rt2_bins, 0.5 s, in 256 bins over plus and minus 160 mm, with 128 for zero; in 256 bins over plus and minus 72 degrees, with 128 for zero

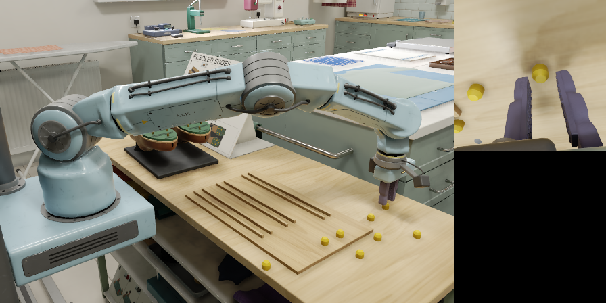R 650 -360 789, 0 0 -100, 100 1 0, 23. Base. Camera -160 -842 1258, 55 75 -37, 80 -59 -1

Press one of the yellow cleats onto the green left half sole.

0 128 128 118 128 128 128 174 128 128 128
